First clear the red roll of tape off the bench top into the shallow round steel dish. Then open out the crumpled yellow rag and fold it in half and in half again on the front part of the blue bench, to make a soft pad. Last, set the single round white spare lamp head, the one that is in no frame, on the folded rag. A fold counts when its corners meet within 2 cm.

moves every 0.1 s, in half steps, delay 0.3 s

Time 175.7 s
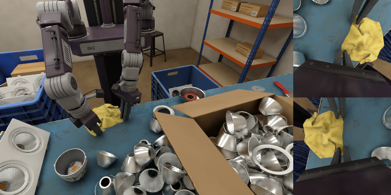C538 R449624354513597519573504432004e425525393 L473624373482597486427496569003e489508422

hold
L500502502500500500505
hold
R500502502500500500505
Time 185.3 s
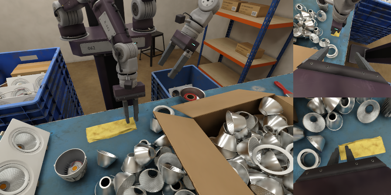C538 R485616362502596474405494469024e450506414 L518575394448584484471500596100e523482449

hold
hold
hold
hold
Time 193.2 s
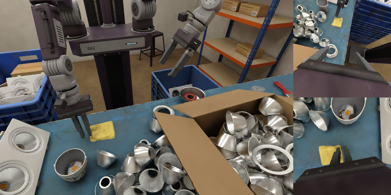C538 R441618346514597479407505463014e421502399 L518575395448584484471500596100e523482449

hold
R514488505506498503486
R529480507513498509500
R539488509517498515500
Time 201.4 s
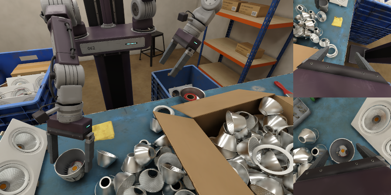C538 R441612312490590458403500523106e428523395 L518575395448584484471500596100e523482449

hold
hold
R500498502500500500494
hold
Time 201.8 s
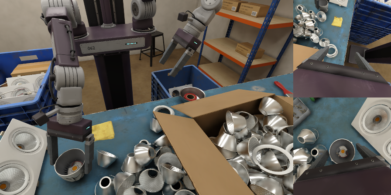C538 R440613311490590457403500523106e428523395 L518575395448584484471500596100e523482449

R498498504500500500494
R498498504500500500494
R498498502
R498498502500500500494
R498498502500500500494
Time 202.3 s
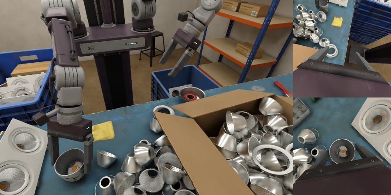C538 R441613312490590458403500523100e428523395 L518575395448584484471500596100e523482449

hold
R498498502500500500494
hold
hold
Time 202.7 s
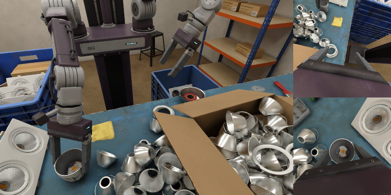C538 R441612311490590458403500523088e428523395 L518575395448584484471500596100e523482449

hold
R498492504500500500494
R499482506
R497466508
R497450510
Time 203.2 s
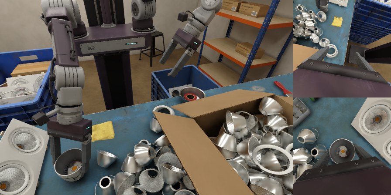C538 R440612312490590458403500523087e428523395 L518575395448584484471500596100e523482449

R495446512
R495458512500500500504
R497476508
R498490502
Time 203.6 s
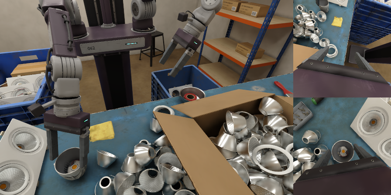C538 R440604313490590457403500523088e428514397 L518575395448584484471500596100e523482449

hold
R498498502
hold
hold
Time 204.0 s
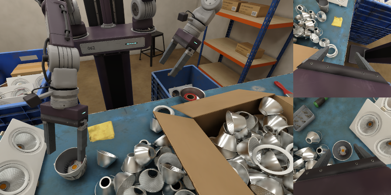C538 R440601314490590458403500523087e428512397 L518575395448584484471500596100e523482449

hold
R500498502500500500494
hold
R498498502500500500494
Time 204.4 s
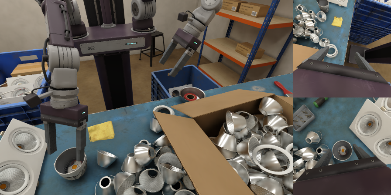C538 R440600314490590458403500523082e428511397 L518575395448584484471500596100e523482449

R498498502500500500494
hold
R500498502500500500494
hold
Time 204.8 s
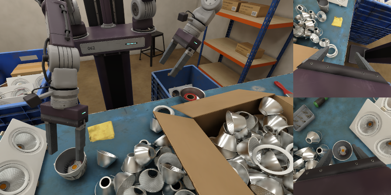C538 R440600314490590458403500523070e428512397 L518575395448584484471500596100e523482449

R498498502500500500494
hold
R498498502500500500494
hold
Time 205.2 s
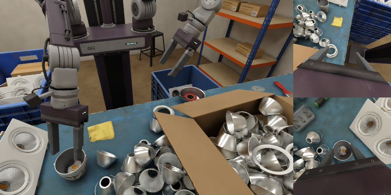C538 R440600314490590458403499523058e428512397 L518575395448584484471500596100e523482449

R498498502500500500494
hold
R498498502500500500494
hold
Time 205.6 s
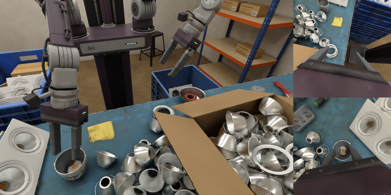C538 R440600314490590458403499523046e428512397 L518575395448584484471500596100e523482449

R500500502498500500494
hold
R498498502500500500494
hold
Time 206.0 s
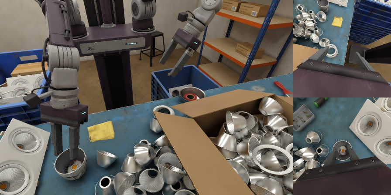C538 R440600314489590458403499523034e428512397 L518575395448584484471500596100e523482449

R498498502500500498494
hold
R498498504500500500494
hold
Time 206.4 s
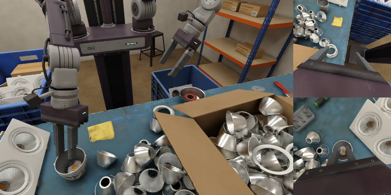C538 R440600314490590458403500523022e428512397 L518575395448584484471500596100e523482449

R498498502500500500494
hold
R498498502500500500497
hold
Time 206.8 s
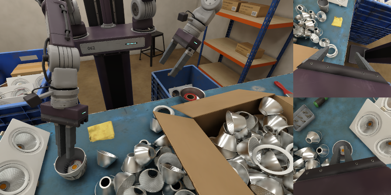C538 R440600314490590458403500523009e428511397 L518575395448584484471500596100e523482449

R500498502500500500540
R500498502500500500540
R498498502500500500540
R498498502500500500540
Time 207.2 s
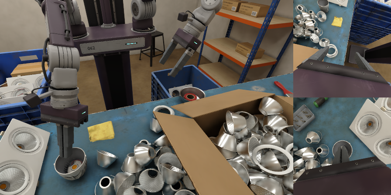C538 R440600314490590458403500523008e428512397 L518575395448584484471500596100e523482449

R498498502500500500540
R498498502500500500528
hold
hold
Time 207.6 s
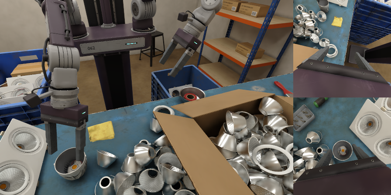C538 R440600314490590458403499523088e428512397 L518575395448584484471500596100e523482449

R500502502
R500510504
R500522504
R500536504
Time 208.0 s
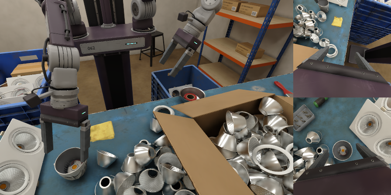C538 R440601314490590458403499523106e428512397 L518575395448584484471500596100e523482449

R502542500498500498500
R499538494
R497530492
R497520494
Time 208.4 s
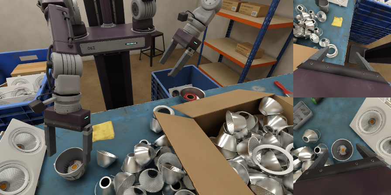C538 R440608314490590458403500523106e428516396 L518575395448584484471500596100e523482449

R498512498
hold
hold
hold
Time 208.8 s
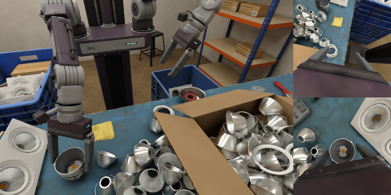C538 R440613312490590457403500523106e428521395 L518575395448584484471500596100e523482449

hold
R498498502500500500474
hold
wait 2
R498494502
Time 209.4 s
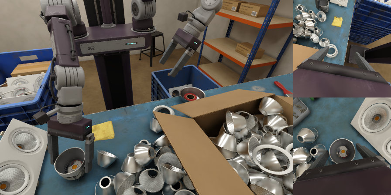C538 R440613312490590457403500523091e428522395 L518575395448584484471500596100e523482449

R498484504500500500492
R499470506
R497454510
R497448510
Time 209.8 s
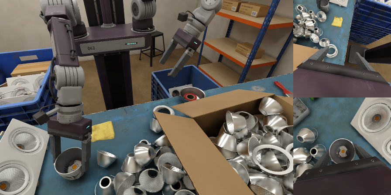C538 R440612313490590457403500523087e428520395 L518575395448584484471500596100e523482449

R497456508
R497470506
hold
hold
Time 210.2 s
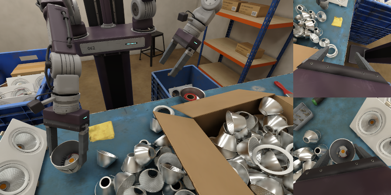C538 R440603314490590457403500523086e428513397 L518575395448584484471500596100e523482449

hold
hold
R500494518
R503492536
R506490562
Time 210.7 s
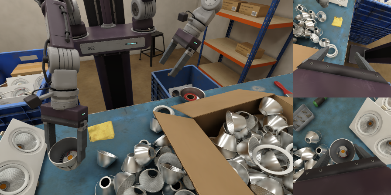C538 R440602314490590457403500523086e427512397 L518575395448584484471500596100e523482449

R509490581
R517494595
R521502599
R524514592
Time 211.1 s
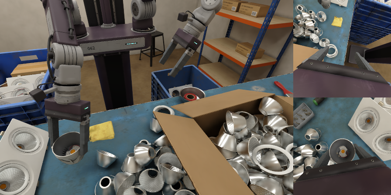C538 R441600323490590457403500523086e428501403 L518575395448584484471500596100e523482449

R523524582
R517534559
R509538535
R504536518
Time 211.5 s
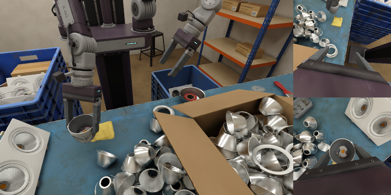C538 R446602342490590457403500523086e433493410 L519575395448584484471500596100e523482449

R499528508
R498516504
R498508502
hold
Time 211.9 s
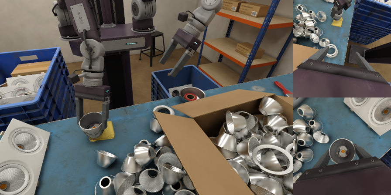C538 R448610348490590457403500523086e436497409 L519575395448584484471500596100e523482449

R498500502500500500519
hold
hold
hold
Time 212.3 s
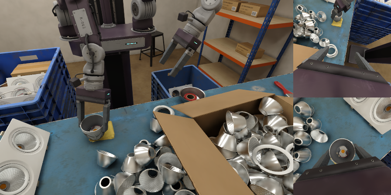C538 R448612349490590457403500523086e436498409 L519575395448584484471500596100e523482449

hold
hold
R498500502500500500474
hold
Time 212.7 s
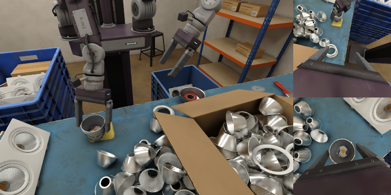C538 R448612349490590458403500523105e436498409 L519575395448584484471500596100e523482449

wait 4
R498498502500500500492
hold
R500500502
R502500502
R504500502
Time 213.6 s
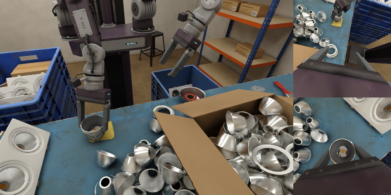C538 R448612349490590458403500523086e436498409 L519575395448584484471500596100e523482449

R508500501
R508500501
R506500501
hold
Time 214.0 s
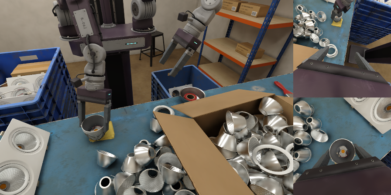C538 R449612349490590458403500523086e437498409 L518575395448584484471500596100e523482449

hold
hold
R498500500500500500520
hold
hold
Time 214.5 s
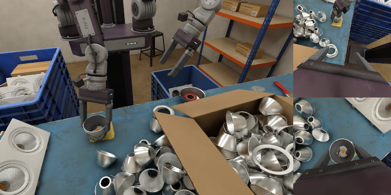C538 R450612349490590458403500523086e438498409 L519575395448584484471500596100e523482449

hold
R500492504
R501484510
R499468516500498498500
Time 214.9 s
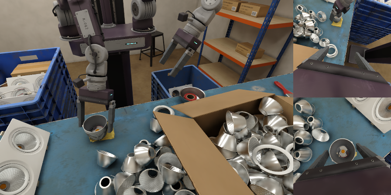C538 R450612348489590458403499523106e438499409 L519575395448584484471500596100e523482449

R498450524502498498500
R489432529510498499500
R479418534518496498500
R471414535524492496500
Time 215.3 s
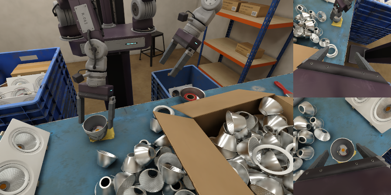C538 R450606351491590458402500522106e436493412 L519575395447584484471500596100e523482449

R469420533526490496500
R474436526524492496500
R482456518520494496500
R489476511512496497500
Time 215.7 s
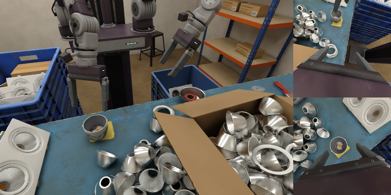C538 R445589358494595470401500517106e427480420 L518575395447584484471500596100e523482449

hold
R496496502502500500500
R498498502
hold
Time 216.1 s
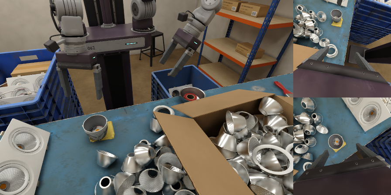C538 R443583360497598479401501514106e423478421 L518575395448584484471500596100e523482449

hold
hold
hold
hold
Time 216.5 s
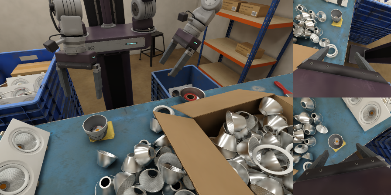C538 R443583360497598479401500514106e423478421 L518575395448584484471500596100e523482449

hold
hold
hold
hold
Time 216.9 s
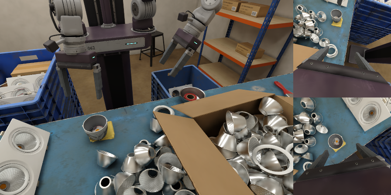C538 R443583360497598479401500514106e423478421 L518575395448584484471500596100e523482449

hold
hold
hold
hold
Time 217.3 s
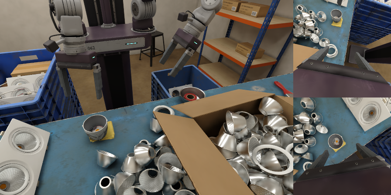C538 R443583360497598479401500514106e423478421 L518575395448584484471500596100e523482449

done
